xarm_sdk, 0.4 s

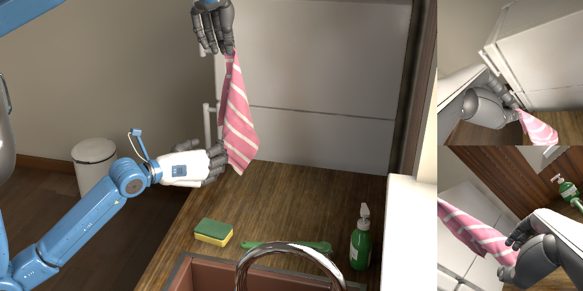R 668 -233 203, 72 67 -18, 68 -74 0, 50, tips 21 31 177, 30 102 178, 6 102 178, -18 103 173, -39 105 155. L 774 -192 468, 16 -5 -99, -36 -93 -1, 0, tips 20 -57 178, 30 -75 179, 6 -70 179, -17 -70 173, -40 -73 155. Camera 105 -1440 1001, 38 77 -52, 88 -47 -4
right.set_servo_cartesian([668.4, -232.9, 202.9, 179.5, -79.7, 43.1])
right.set_gripper_position(311)
right.move_thumb(21.0, 31.0, 176.7)
right.move_index(29.7, 102.0, 178.0)
right.move_middle(5.5, 102.4, 177.7)
right.move_ring(-17.9, 103.2, 173.0)
right.move_little(-39.1, 105.2, 154.7)
left.set_servo_cartesian([774.2, -192.5, 468.0, -179.3, -9.8, -21.1])
left.set_gripper_position(0)
left.move_thumb(20.4, -56.5, 177.6)
left.move_index(29.7, -74.8, 179.3)
left.move_middle(6.1, -69.8, 178.6)
left.move_ring(-17.3, -69.8, 172.5)
left.move_little(-39.5, -73.0, 154.6)

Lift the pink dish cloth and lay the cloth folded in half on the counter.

right.set_gripper_position(313)
right.move_thumb(21.2, 31.4, 176.7)
right.move_little(-39.1, 105.4, 154.7)
left.set_servo_cartesian([774.3, -192.5, 468.1, -179.3, -9.8, -21.0])
left.set_gripper_position(2)
left.move_thumb(23.1, -75.6, 171.1)
left.move_index(28.4, -62.0, 174.3)
left.move_middle(6.5, -64.8, 176.0)
left.move_ring(-17.3, -69.7, 172.5)
left.move_little(-39.4, -72.9, 154.6)
